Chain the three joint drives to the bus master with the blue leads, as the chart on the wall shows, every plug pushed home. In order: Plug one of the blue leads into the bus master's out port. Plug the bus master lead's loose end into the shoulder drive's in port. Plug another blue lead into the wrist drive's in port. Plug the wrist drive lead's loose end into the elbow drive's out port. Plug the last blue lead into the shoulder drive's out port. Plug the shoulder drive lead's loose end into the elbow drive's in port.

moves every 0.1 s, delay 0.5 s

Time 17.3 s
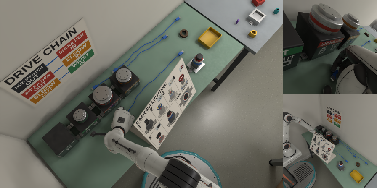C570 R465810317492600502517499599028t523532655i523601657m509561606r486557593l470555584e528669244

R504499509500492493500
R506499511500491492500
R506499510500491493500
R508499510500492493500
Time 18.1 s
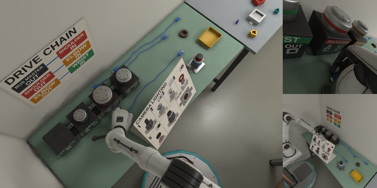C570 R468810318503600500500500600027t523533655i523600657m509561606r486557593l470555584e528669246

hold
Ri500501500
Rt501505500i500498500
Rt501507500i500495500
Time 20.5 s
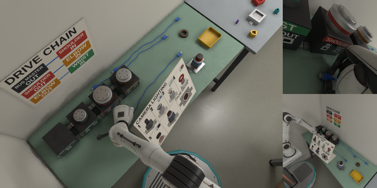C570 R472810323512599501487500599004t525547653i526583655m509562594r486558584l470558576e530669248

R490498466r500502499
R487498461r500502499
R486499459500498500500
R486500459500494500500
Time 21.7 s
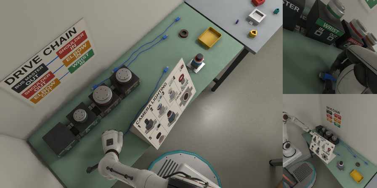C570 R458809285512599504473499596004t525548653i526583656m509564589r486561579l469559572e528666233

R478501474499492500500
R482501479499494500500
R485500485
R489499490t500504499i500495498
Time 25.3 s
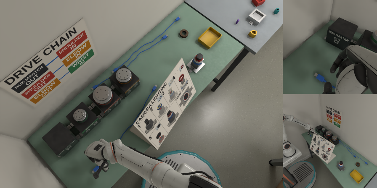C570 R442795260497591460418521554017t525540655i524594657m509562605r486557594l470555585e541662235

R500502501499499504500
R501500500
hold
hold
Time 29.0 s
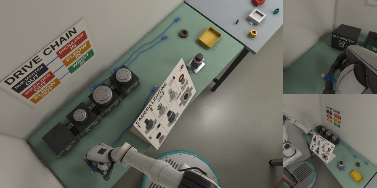C570 R438801255479587456416507554004t524547654i526581657m509564589r486560580l469559573e537664237

R497492503500503492500t502514495i503486493
R497492504500504492500t502515494i503485492
R497492504500504491500
R496491504500506491500
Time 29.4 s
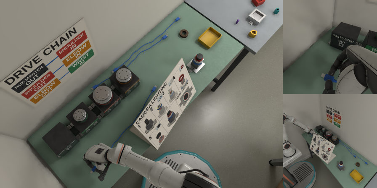C570 R437798255487589456419516557004t524547654i526581657m509564589r485561579l469559572e538663235

R494492506501511493500
R492492508502516495500
R492494507502519496500
R492495507501520498500
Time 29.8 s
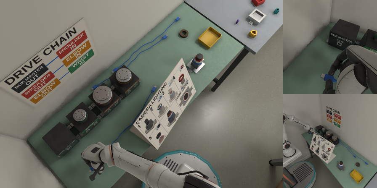C570 R436795257495590457424525561003t524548654i527581657m509564589r485561579l469559572e538663234

R491497506501521499500
R491498506501521499500
R491500505501521499500
R491500506502521500500
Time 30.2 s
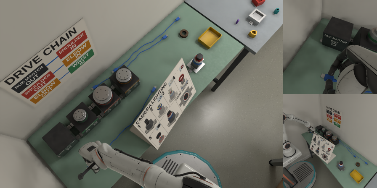C570 R433792260495591458440531574003t524549654i526581657m509564589r485561579l469559572e537663233

R492502505503520502500
R492505505505520504500
R492508505506519505500
R492509504508519506500
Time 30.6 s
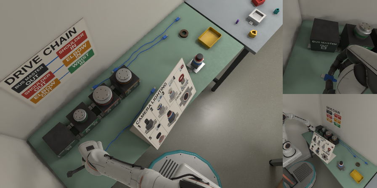C570 R428791263484591462466531589003t524549654i526581657m509564589r485561579l469559572e534664232

R492509504509519505500
R491509505509519505500
R491509506508519505500
R491509505508520504500t503514495i502484491
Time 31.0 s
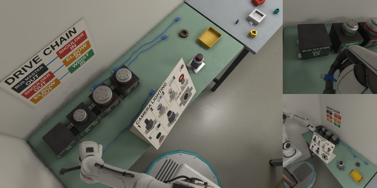C570 R423792266471592474493526596003t524549654i526581657m509564589r485561579l469559572e529666231

R490508503508520503500
R489507503507519503500
R488507505506517502500
R488506506505514501500
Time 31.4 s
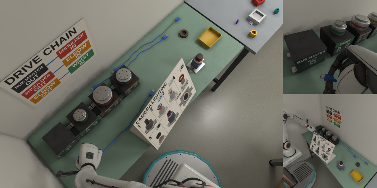C570 R418796270459591495519514597003t524549654i526581657m509564589r485561579l469559572e520670228

R490505506503509500500
R493503505501504500500
R496501505500502501500
R497500504t503511496i503487493
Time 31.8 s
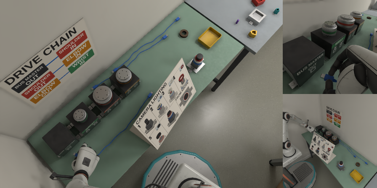C570 R412799273456588517545506589003t524548654i526581657m509564589r485561579l469559572e507678226

Rt503507498i502491495m500500499r500501499l500500499
R500499501t503506498i502492495
Rt502506498
Rm500500501l501500500
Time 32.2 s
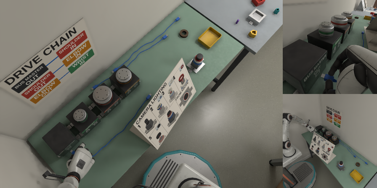C570 R408801276459588525555502583003t524548654i526581657m509564589r485561579l469559572e501683226

Ri501492496
hold
hold
hold
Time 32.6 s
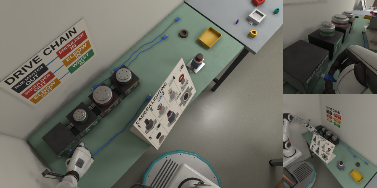C570 R407801277459588525556503583003t525548655i526581657m509564588r486561579l468559572e501683226

hold
R502499502
R502499503
R501499503
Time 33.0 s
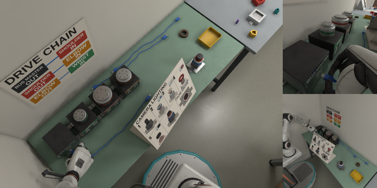C570 R407801277458588525556503583004t525548655i526581657m509564589r486561579l469559572e501683226

R500499502
R499499502
R499499502
R499499503
R499499503
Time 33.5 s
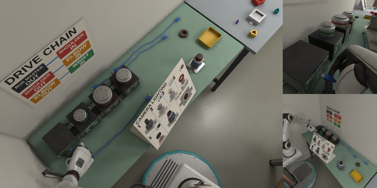C570 R407801277458588525556503583004t525548655i526581657m509564589r486561579l469559572e501683227

hold
R500499501500500500500
Rt501508497i502491495
Rt501507498i502492496
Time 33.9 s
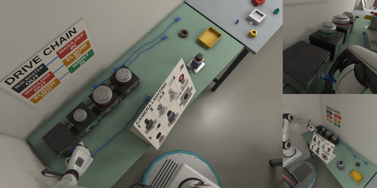C570 R406801278459588525556503583004t525548655i526581657m509564589r486561579l469559572e500684227

Rt501509497i502490495
Rt502511496i502488493
R500498500501500499500t502513495i502487492
R499498499503500497500t502514495i502486492
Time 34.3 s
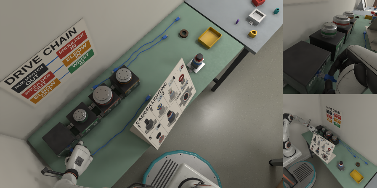C570 R406802279459588525556503583004t525547655i526580657m509564589r486561579l469559572e500684227

R499498499503500497500t502515494i503485491
R499499500502500498500
R499499500499500501500
R498499500496500504500
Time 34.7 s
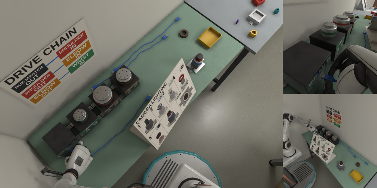C570 R406802279459588525556503583003t525548654i526580657m509564589r486561579l469559572e500684227

R498499500495500505500
R499499500496499504500
R499498500500499501500
R498498500503500497500
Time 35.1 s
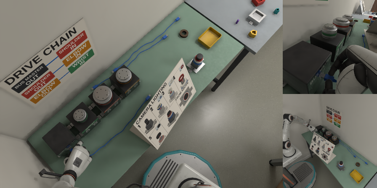C570 R406802279462588528556498583003t525548655i526581657m509564589r486561579l469559572e498686227

R498498499503500497500
hold
hold
R498499501i503483491
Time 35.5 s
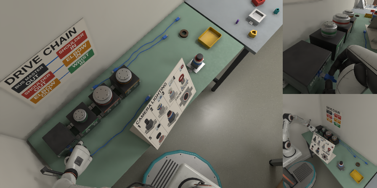C570 R405801279457587523556505583003t525548655i526581656m509564589r486561579l469559572e500684227

R497499501t501515494
R497499502
R497499502
R495499503
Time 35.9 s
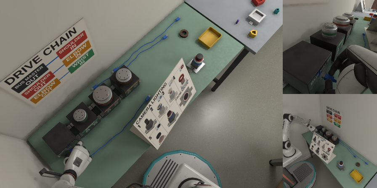C570 R405801279460588526557501582003t525548655i526581657m509564589r486561579l469559572e499685227

R494498503
R493498504
R492499505
R492499506
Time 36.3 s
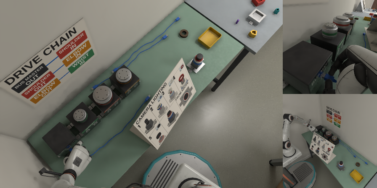C570 R405802279460588526557501582003t525548655i526581657m509564589r486561579l469559572e498686227

R492499505
R494499504t503516492
hold
hold
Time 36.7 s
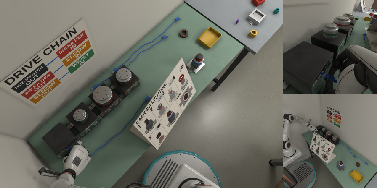C570 R404801280460588526557501582003t524548654i526581657m509564589r486561579l469559572e498686227

hold
R497499501
R500499499
R501499499
R501499498
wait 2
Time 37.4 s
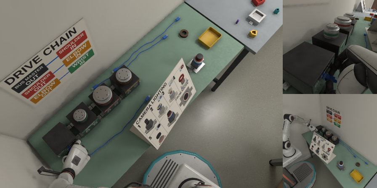C570 R403801280460588527557501582003t523548654i526581657m509564589r486561579l469559572e498687227

hold
Rt501512495i502487494
Rt500504498i501495498
Rt500499500i500501500
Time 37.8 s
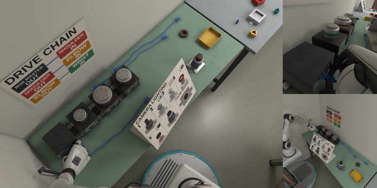C570 R403801280460588527557501582003t524548654i526581657m509564589r486561579l469559572e498686227

Rt500498500
Rt500498500i500501500
Rt500498500i500501500
Rt500495500i499507499m500499502r500499502l500499502
Rt500496500i499508499m500499508l501496504
Rt500499500i499506499m500497511r500497508l500499506
